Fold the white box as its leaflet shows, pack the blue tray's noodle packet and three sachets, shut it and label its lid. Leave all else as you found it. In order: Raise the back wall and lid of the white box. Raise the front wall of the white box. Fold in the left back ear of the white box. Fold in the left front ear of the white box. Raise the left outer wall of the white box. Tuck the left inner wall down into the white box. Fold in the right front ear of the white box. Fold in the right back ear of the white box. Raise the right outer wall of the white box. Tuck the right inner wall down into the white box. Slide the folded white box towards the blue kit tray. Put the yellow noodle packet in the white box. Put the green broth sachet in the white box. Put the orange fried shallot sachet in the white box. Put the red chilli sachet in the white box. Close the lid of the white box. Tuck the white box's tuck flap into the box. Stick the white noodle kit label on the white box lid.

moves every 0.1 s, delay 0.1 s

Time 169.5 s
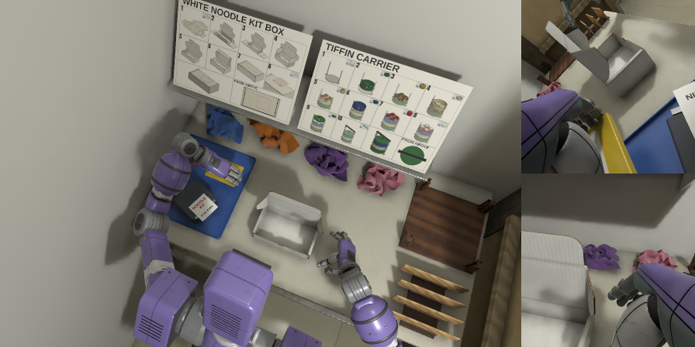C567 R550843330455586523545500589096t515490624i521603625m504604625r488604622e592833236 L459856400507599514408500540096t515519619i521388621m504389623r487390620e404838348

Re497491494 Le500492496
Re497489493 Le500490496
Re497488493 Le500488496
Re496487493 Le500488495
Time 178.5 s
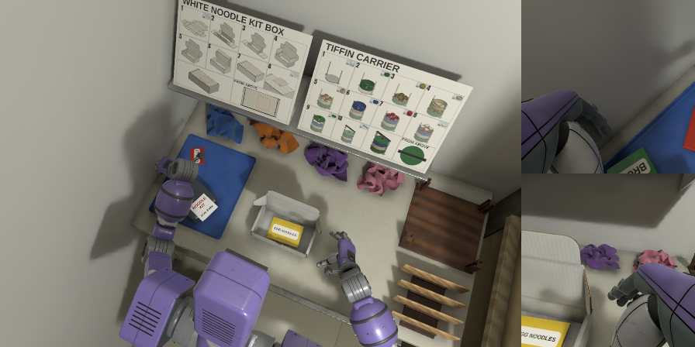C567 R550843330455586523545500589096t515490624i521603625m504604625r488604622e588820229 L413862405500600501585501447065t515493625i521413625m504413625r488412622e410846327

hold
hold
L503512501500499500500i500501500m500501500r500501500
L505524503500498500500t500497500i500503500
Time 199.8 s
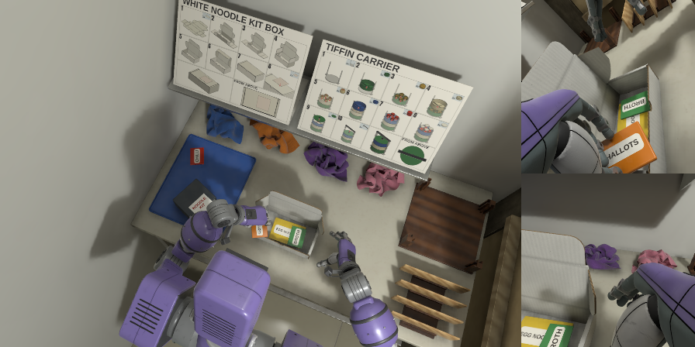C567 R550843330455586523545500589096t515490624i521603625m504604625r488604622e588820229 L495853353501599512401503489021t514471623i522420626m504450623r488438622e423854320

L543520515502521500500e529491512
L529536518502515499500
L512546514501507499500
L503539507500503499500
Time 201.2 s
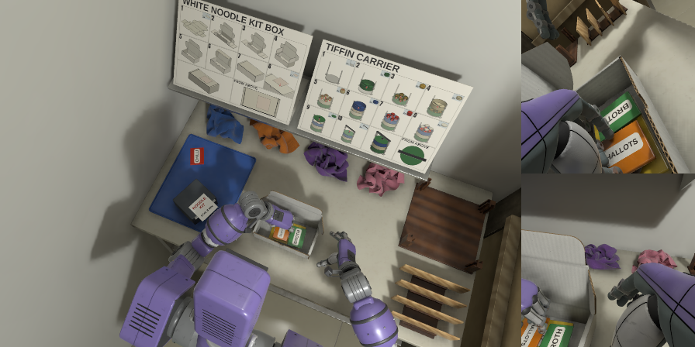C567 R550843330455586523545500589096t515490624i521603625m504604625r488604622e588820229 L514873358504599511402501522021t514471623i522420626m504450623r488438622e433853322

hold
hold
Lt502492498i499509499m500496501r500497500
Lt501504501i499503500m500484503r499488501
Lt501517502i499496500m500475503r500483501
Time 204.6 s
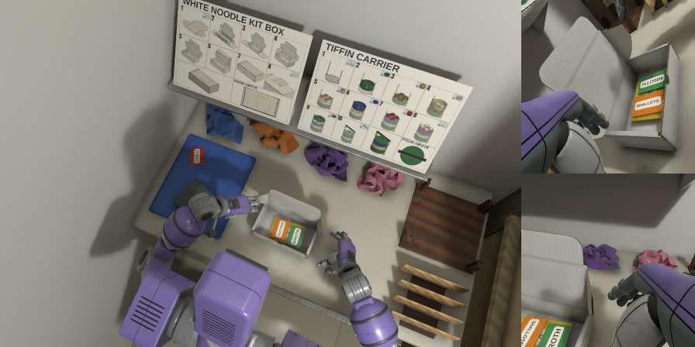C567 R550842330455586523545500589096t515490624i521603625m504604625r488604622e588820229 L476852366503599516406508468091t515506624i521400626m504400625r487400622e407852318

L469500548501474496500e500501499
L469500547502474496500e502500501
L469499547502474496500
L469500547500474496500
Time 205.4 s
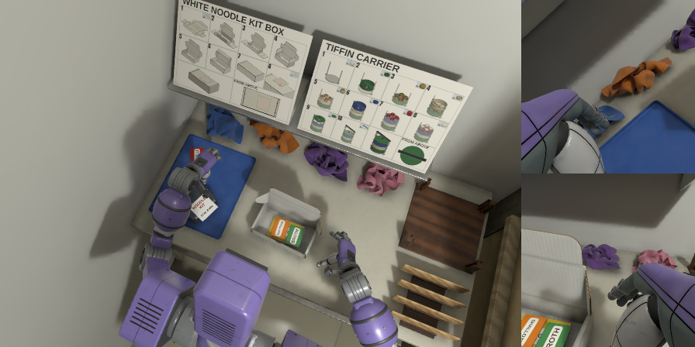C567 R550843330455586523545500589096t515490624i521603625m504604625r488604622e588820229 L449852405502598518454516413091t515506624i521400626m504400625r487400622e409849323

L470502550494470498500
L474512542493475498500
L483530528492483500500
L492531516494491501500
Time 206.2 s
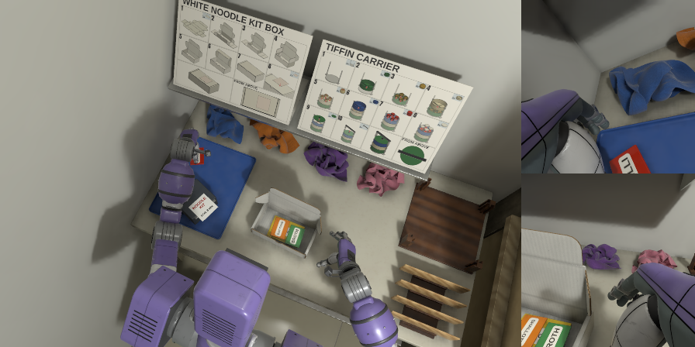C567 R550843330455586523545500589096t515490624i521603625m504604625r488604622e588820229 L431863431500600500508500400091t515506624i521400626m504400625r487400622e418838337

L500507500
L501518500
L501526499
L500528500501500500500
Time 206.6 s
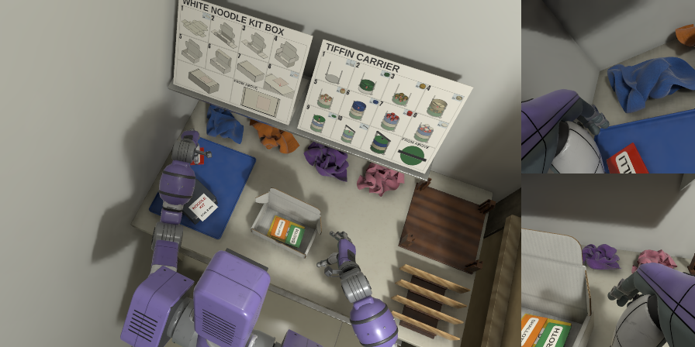C567 R550843330455586523545500589096t515490624i521603625m504604625r488604622e588820229 L431865431500600500508500400091t515506624i521400626m504400625r487400622e419839337

L500524500
L501519499
L500511500
hold
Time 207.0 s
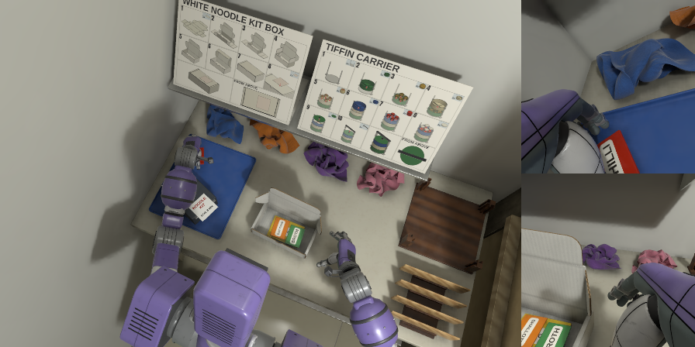C567 R550843330455586523545500589096t515490624i521603625m504604625r488604622e588820229 L431876431500600501508501400091t515506624i521400626m504400625r487400622e419842334

L500501500
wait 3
Lt500498500i500502500m500503500r500502500
Lt500495500i500504500m500505500r500505500
Lm500506500
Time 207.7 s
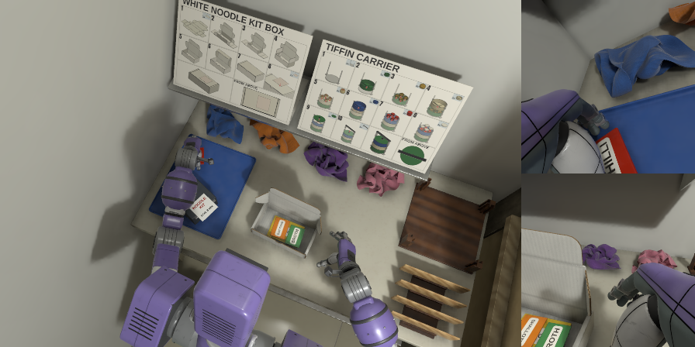C567 R550843330455586523545500589096t515490624i521603625m504604625r488604622e588820229 L432878431500600501508501400089t515505625i521401626m504401625r487401622e419842334

Lt500496500i500503500m500505501r500505500
Lt500496500i500503500m500505501r500505500
Lt500496500i500503500m500505500r500505500
Lt500496500i500503500m500504500r500505500
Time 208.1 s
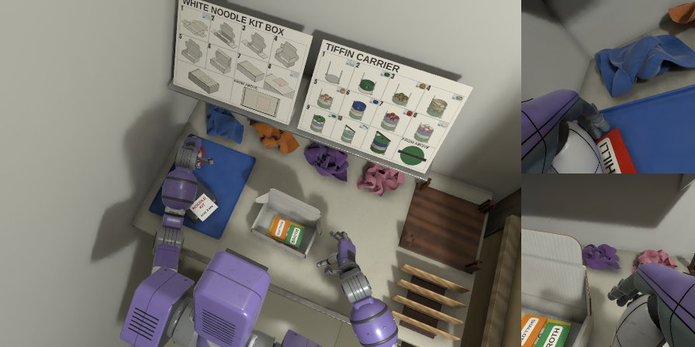C567 R550843330455586523545500589096t515490624i521603625m504604625r488604622e588820229 L432878431500600501508501400078t515499625i521406626m504408626r487408622e419842334

Lt500496500i500503500m500505500r500505500
Lt500496500i500503500m500505500r500505500
Lt500499500i500503500m500500499r500505500
Lt500501500i500503500r500505500
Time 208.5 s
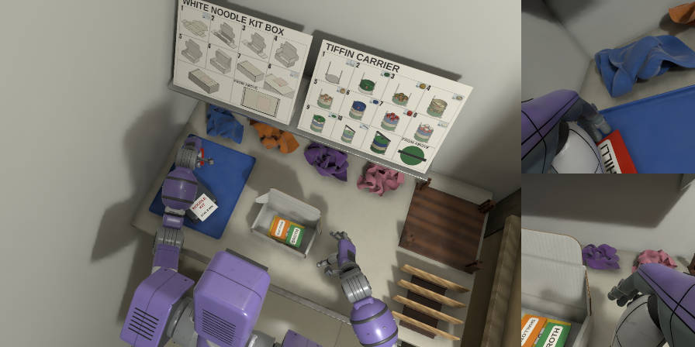C567 R550843330455586523545500589096t515490624i521603625m504604625r488604622e588820229 L432878431500600501508501400071t515496625i521409626m504412626r487413622e419842334

Li500503500m500499500r500505500
Li500503500r500505500
Li500503500r500505500
Lt500497500i500499500m500501500r500497500
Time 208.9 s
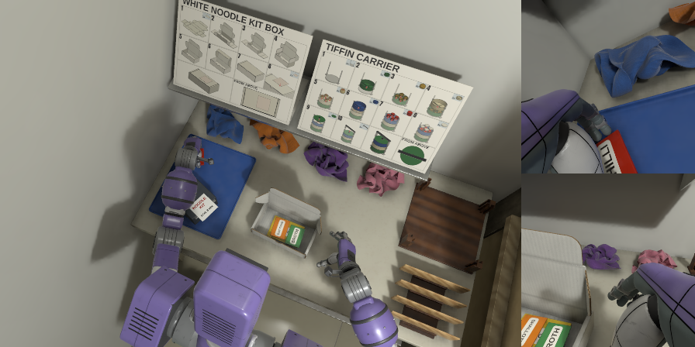C567 R550843330455586523545500589096t515490624i521603625m504604625r488604622e588820229 L432878431500600501508501400071t515498624i521412626m504411625r487420622e419842334

Lt500491500i500501500m500502500
hold
Li500504500m500503500r500499500
Li500506500m500505500r500501500
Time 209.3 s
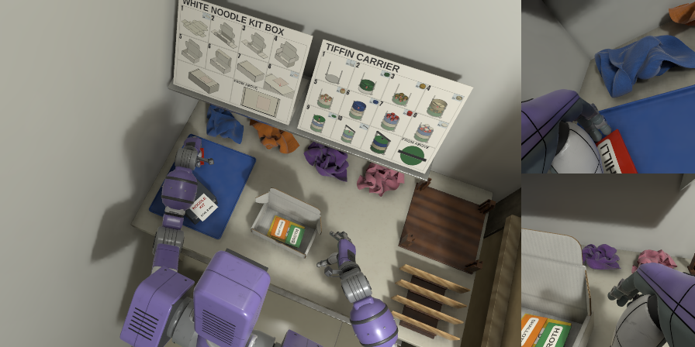C567 R550843330455586523545500589096t515490624i521603625m504604625r488604622e588820229 L432878431500600501508501400067t515494624i521411626m504411625r487416622e419842334

Lt500495500i500506500r500502500
Lt500492500i500505500m500505500r500503500
L500501500t500491500i500505500m500505500r500504500
Lt501491500i500505500
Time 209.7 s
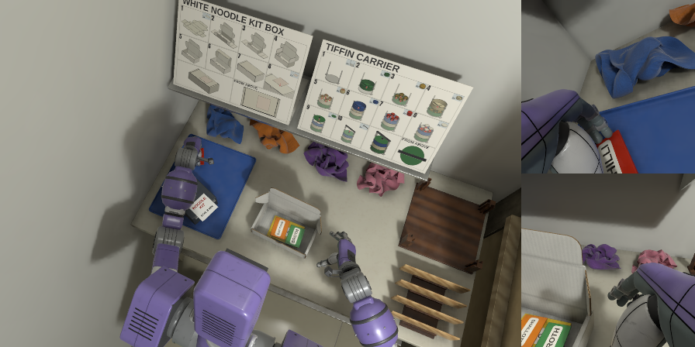C567 R550843330455586523545500589096t515490624i521603625m504604625r488604622e588820229 L432877431500600501508501400058t515489624i521417626m504415626r487419622e419842334

Lt501491499m500505499
Lt501490499i500505499
Lt501489499i500506499m500506499
Lt501487499
Lt501486499i500507500
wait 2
L500498500
L500491500
L500472500
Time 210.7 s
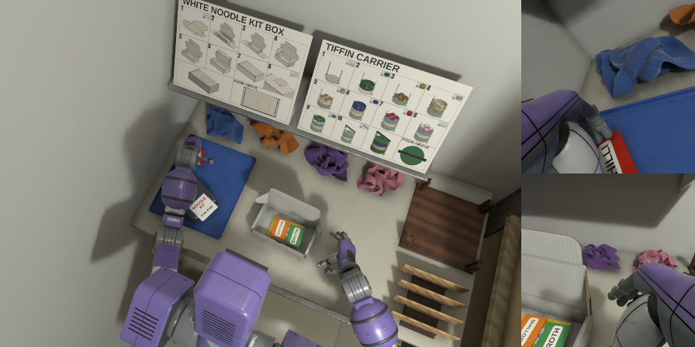C567 R550843330455586523545500589096t515490624i521603625m504604625r488604622e588820229 L432876431500600501508501400057t515488625i521418626m504415626r487421622e419842334

L501454499501500499500
L504447495504503499500
L508454487506508500500
L516471473507517501500
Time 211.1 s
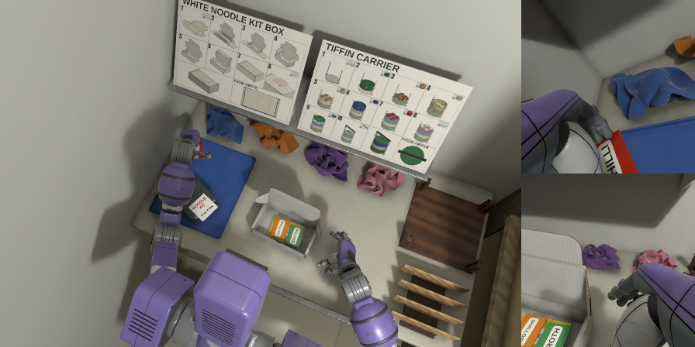C567 R550843330455586523545500589096t515490624i521603625m504604625r488604622e588820229 L433857429500600506505506400057t515488625i521418626m504415626r487421622e418840336

L525489461507526503500
L530498456506529503500
L530499455506530503500
L528500456505530503500
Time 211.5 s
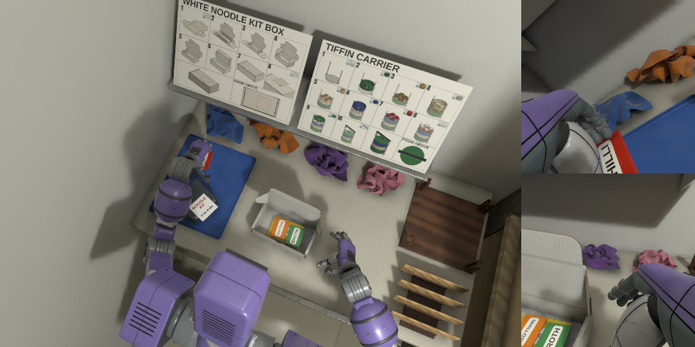C567 R550843330455586523545500589096t515490624i521603625m504604625r488604622e588820229 L444852413500599516468515407057t515488625i521418626m504415626r487421622e411847327

L527500456503530503500
L524501459501530503500
L522501460499530504500e489500494
L520501461498530505500e492498499
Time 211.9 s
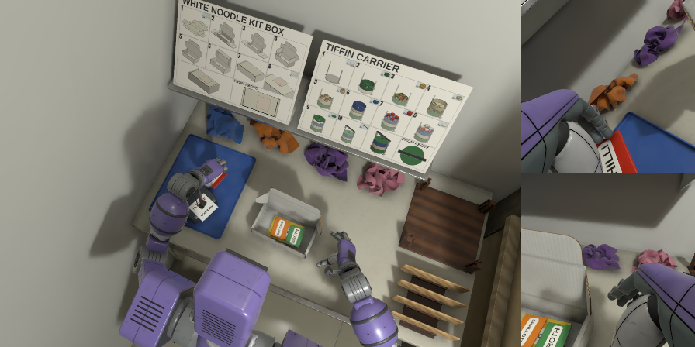C567 R550843330455586523545500589096t515490624i521603625m504604625r488604622e588820229 L455852395503598520429516431057t515488625i521418626m504415626r487421622e404850319

L520501460498531506500e493496501
L520501461498530506500
L520501460497530505500
L521501460497530505500
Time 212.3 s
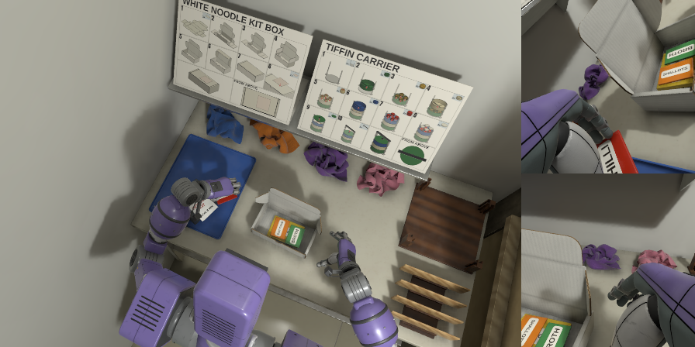C567 R550842330455586523545500589096t515490624i521603625m504604625r488604622e588820229 L464852378502598517405507469057t515488625i521418626m504415626r487421622e401848319

L525501461498529505500
L534501464498524503500
L543501468497518501500e530505510
L547501471497513501500e537506510
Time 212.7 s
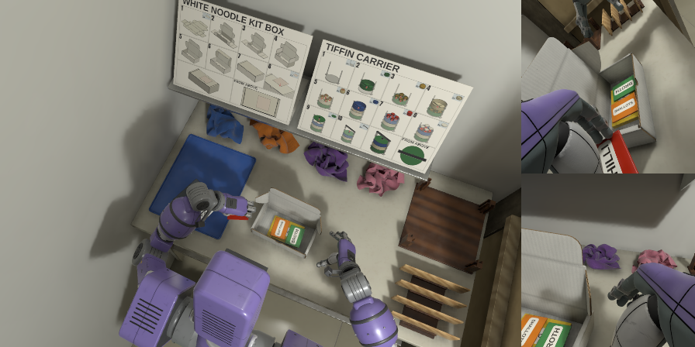C567 R550843330455586523545500589096t515490624i521603625m504604625r488604622e588820229 L475852363502599514400501504057t515488625i521418626m504415626r487421622e404847323

L549502475497511501500e540504509
L551504483496510500500
L553506489495509500500
L553511496495508501500
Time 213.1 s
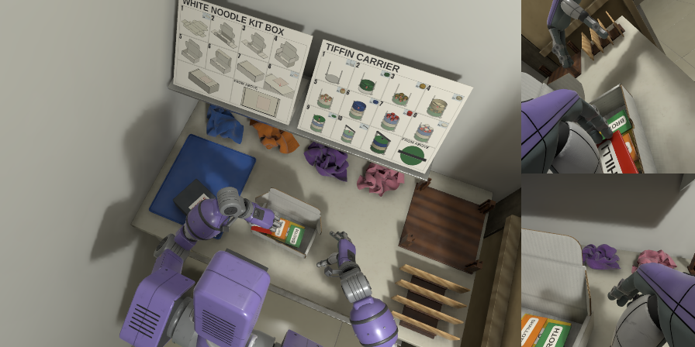C567 R550842330455586523545500589096t515490624i521603625m504604625r488604622e588820229 L500854352502600508403500523057t515488625i521418626m504415626r487421622e422848328

L549517502495508501500
L533531506496506500500
L517544507497504500500
L505539505
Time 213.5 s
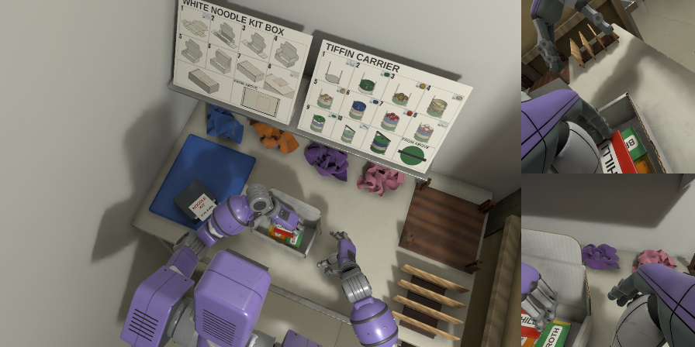C567 R550843330455586523545500589096t515490624i521603625m504604625r488604622e588820229 L517864353501600501406500534056t515488625i521418626m504415626r487421622e438846330

L501523503
L499511501
hold
hold
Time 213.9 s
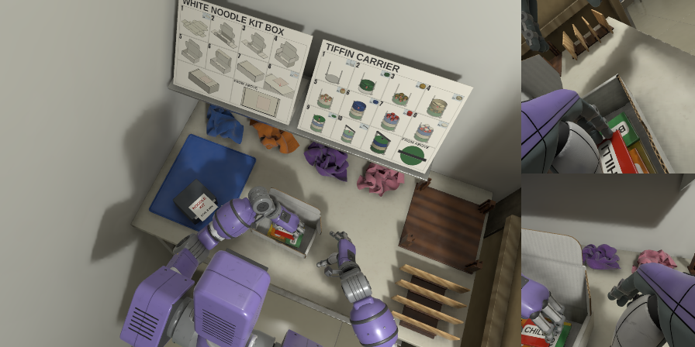C567 R550842330455586523545500589096t515490624i521603625m504604625r488604622e588820229 L518873354501600500406501534056t515488625i521418626m504415626r487421622e438848328

hold
Lt501488499i500506500m500505499r500498500
Lt500500501i500497501m500498500r500491501
Lt500512500i500488500m500490500r500483500
Lt500517500i500485500m500487500r500483499
Lt500520498i500484498
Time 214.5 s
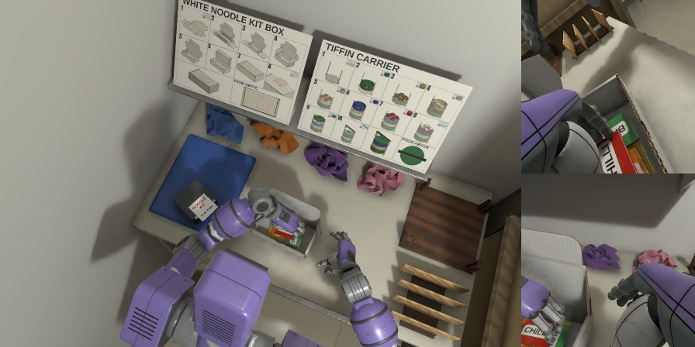C567 R550843330455586523545500589096t515490624i521603625m504604625r488604622e588820229 L518873354501600500406501534060t515488625i521415626m504412626r487413623e437848328

Lt500515498i500493499
Lt501510498i500499500r500498500
hold
Lt501501499i500501500
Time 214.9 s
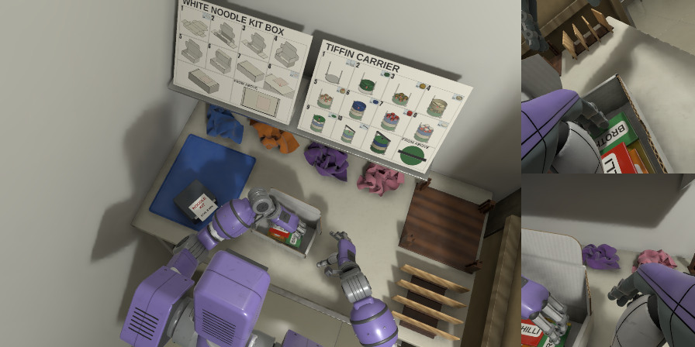C567 R550843330455586523545500589096t515490624i521603625m504604625r488604622e588820229 L518873354501600500406501534093t515509623i521400625m504402626r487402621e437848328

Lt500497501
L500487498t500495501
L500464495500499500500t499495501
L490454492502496500500
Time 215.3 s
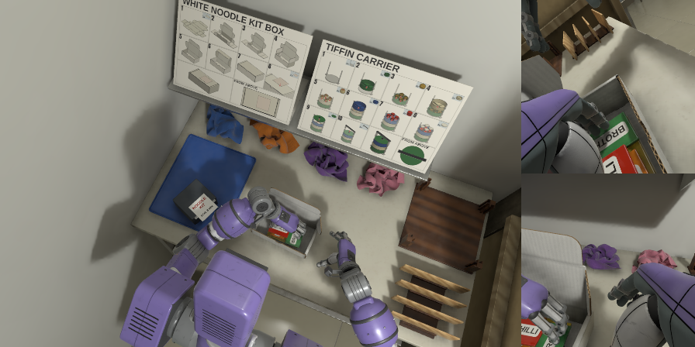C567 R550843330455586523545500589096t515490624i521603625m504604625r488604622e588820229 L518871353501600500406501534092t515509624i521402625m504402626r487401621e438848328

L473461489503493499500t500498500e483503499
L458472491503490499500
L449482496502487499500
L448489504497483500500e452501494
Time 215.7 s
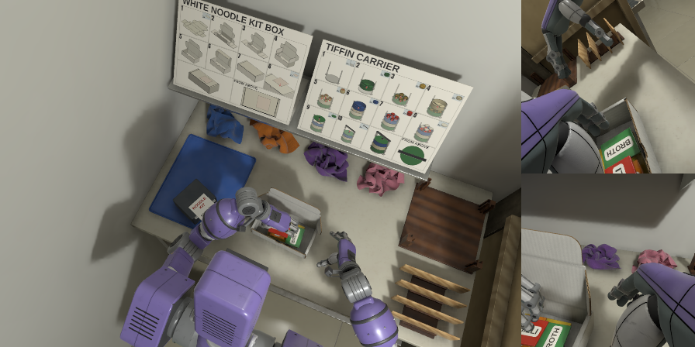C567 R550843330455586523545500589096t515490624i521603625m504604625r488604622e588820229 L510855350502600504404501527088t515505624i521401625m504402626r487401621e431848329

L450493512490478500500e453495496
L452494518486475500500
L455495519485474499500
L461496520484474498500
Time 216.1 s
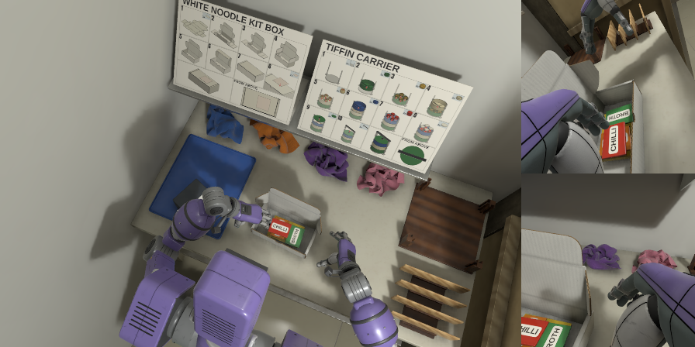C567 R550843330455586523545500589096t515490624i521603625m504604625r488604622e588820229 L485850353503600494400503493088t515505624i521401625m504402626r487401621e411848325

L471498522483475496500
L481499524482476493500
L489501525482477491500
L492502526483477490500
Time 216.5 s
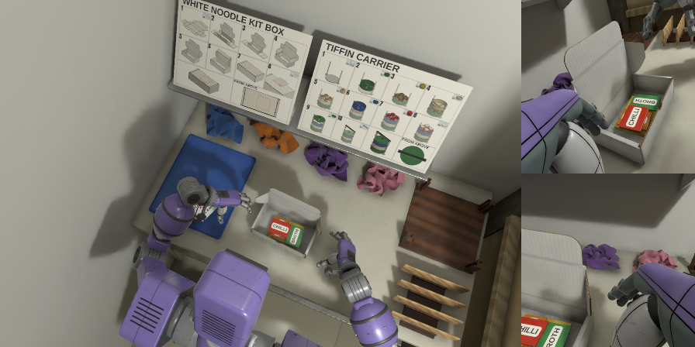C567 R550843330455586523545500589096t515490624i521603625m504604625r488604622e588820229 L472848361518594472411503455088t515505624i521401625m504402626r487401621e403848321

L493502525483478490500
L494502519486483492500
L497501509494491497500
Le504502499
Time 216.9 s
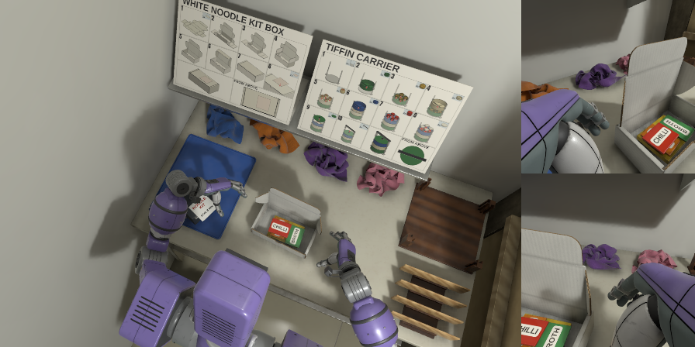C567 R550843330455586523545500589096t515490624i521603625m504604625r488604622e588820229 L470848371542581459429501429088t515505624i521401625m504402626r487401621e405850319

hold
hold
hold
R500500501 L501500501 B499500500
R501500503 L502500503 B497500500
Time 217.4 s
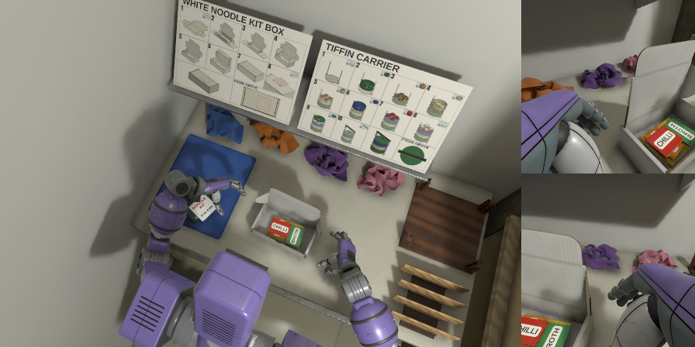C567 R550843330455586523545500589096t515490624i521603625m504604625r488604622e588820229 L470848372542581460431500427088t515505624i521401625m504402626r487401621e406851318

R502500505 L503500505 B495500500
R503500506 L503500506 B492500500
R505499508 L504500508 B490500500
R505499510 L505500510 B488500500
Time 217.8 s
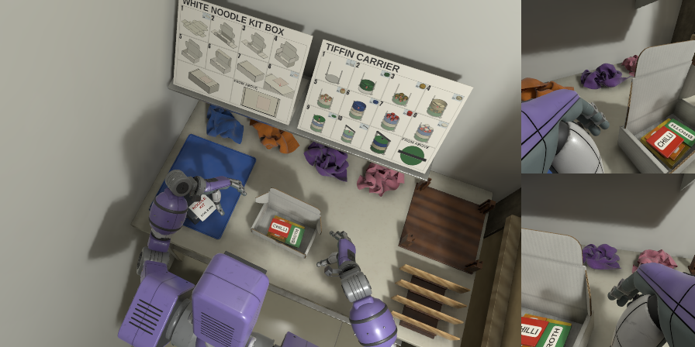C567 R550843331455586523545500589096t515490624i521603625m504604625r488604622e587821229 L470849372542581460431500428088t515505624i521401625m504402626r487401621e406850318

R505500512 L506500512 B487500500
R506500513 L506500513 B486500500
R507500514 L506499513 B485500500
R507500513 L506500513 B485500500
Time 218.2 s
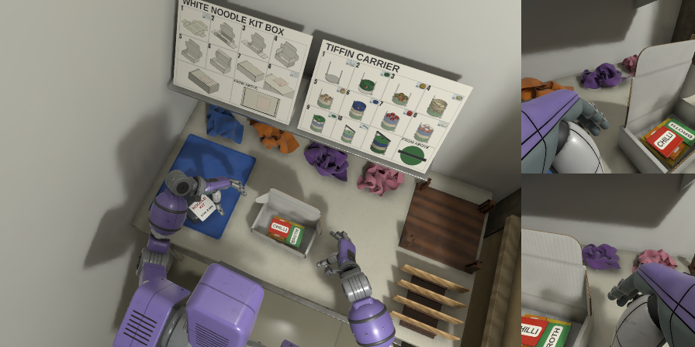C567 R550843331455586523545500590096t515490624i521603625m504604625r488604622e584823229 L470849372542581460431500428088t515505624i521401625m504402626r487401621e406848317

R506500512 L506500513500500499500 B486500499
R505500511 L505500512 B487500499
R505500511 L505500510 B489500500
R504500509 L504500508 B491500500
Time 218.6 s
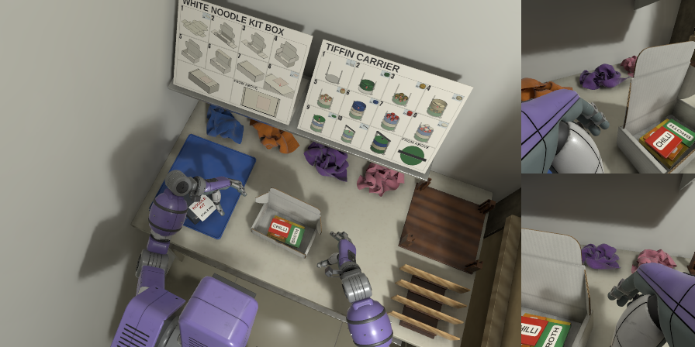C567 R551843330455586523545500589096t515490624i521603625m504604625r488604622e581825228 L470849372543581459431500428088t515505624i521401625m504402626r487401621e407846315

R503500507 L503500507 B493500500
R502501505 L503500505 B495500500
hold
hold
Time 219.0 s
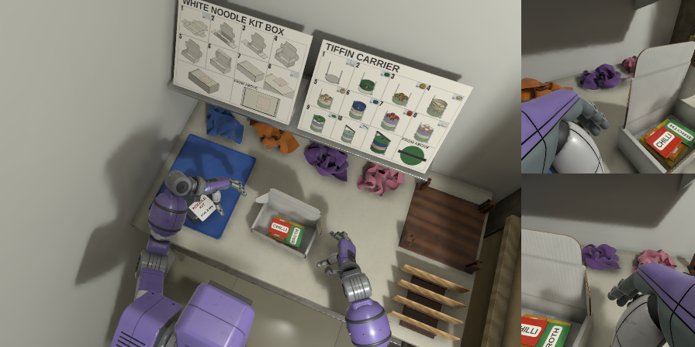C567 R550843330455586523545500589096t515490624i521603625m504604625r488604622e579826228 L470848372543581459431500428088t515505624i521401625m504402626r487401621e407845314

hold
hold
hold
hold
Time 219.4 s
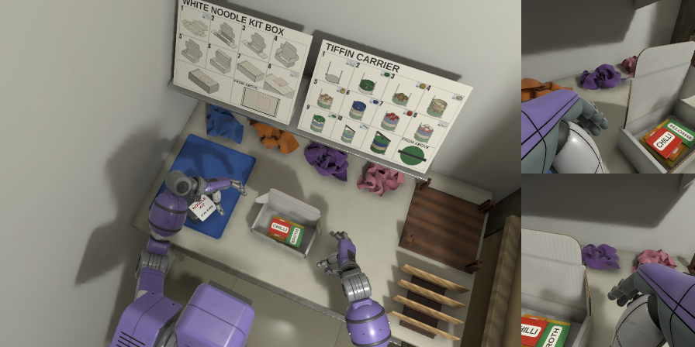C567 R551843330455586523545500589096t515490624i521603625m504604625r488604622e579826228 L470848372543581459431500428088t515505624i521401625m504402626r487401621e407845314

Re493511503
Re484525507
Re478531511
Re475531513
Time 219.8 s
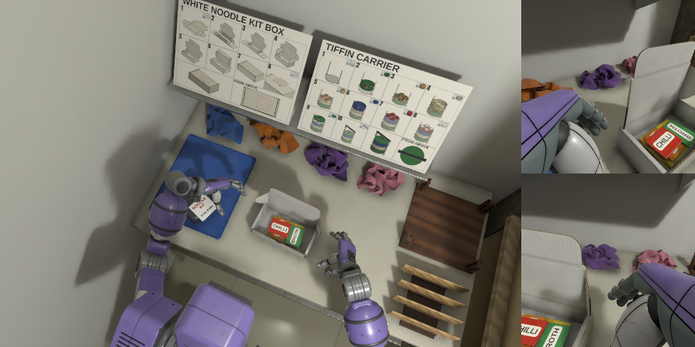C567 R551843330455586523545500589096t515490624i521603625m504604625r488604622e575831229 L470848372543581460431501428088t515505624i521401625m504402626r487401621e407845314

Re472530516
R500500501e470528518
Re467526520
Re466523522
